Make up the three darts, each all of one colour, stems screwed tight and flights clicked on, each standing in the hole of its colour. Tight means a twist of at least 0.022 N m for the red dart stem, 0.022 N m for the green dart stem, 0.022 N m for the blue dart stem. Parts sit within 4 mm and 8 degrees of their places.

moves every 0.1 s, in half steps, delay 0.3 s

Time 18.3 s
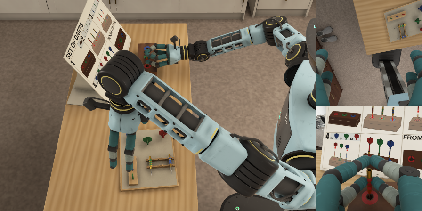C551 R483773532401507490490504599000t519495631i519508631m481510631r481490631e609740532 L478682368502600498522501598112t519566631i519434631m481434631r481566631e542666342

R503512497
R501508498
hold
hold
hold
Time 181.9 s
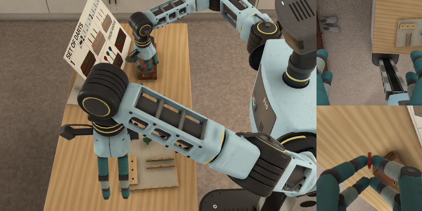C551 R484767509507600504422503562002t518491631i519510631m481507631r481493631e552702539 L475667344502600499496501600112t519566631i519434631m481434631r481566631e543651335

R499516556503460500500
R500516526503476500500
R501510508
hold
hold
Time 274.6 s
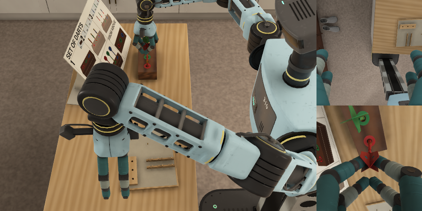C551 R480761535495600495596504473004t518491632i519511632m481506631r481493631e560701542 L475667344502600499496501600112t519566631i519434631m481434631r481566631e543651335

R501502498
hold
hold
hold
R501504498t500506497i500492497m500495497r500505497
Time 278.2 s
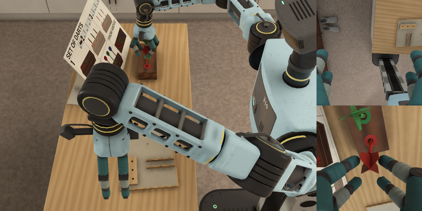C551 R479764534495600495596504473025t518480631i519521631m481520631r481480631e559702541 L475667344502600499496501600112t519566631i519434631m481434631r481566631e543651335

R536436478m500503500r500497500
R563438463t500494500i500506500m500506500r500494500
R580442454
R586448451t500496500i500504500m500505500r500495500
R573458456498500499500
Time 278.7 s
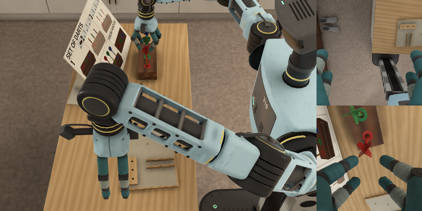C551 R484751531494600495596505472031t518476631i519524631m481524631r481477631e564700543 L475667344502600499496501600112t519566631i519434631m481434631r481566631e543651335

R555470467
R533484481i500501500
hold
hold
R503498497
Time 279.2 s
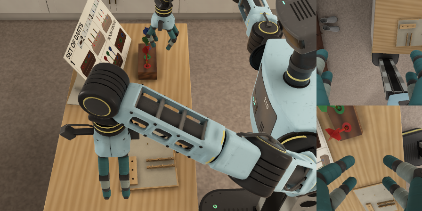C551 R497743523493600496596505472039t518472631i519527631m481528631r481472631e573700544 L475667344502600499496501600112t519566631i519434631m481434631r481566631e543651335

hold
hold
hold
hold
hold
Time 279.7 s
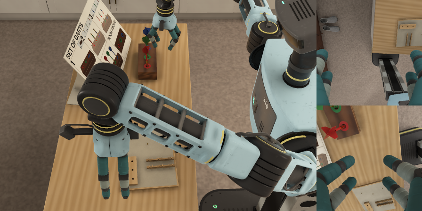C551 R498743523494600495596504472039t518472631i519528631m481528631r481472631e574700544 L475667344502600499496501600112t519566631i519434631m481434631r481566631e543651335

hold
hold
hold
hold
hold
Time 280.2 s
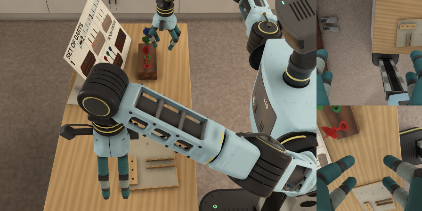C551 R498743523494600495596504472039t518472631i519528631m481528631r481472631e574700544 L475667344502600499496501600112t519566631i519434631m481434631r481566631e543651335

done
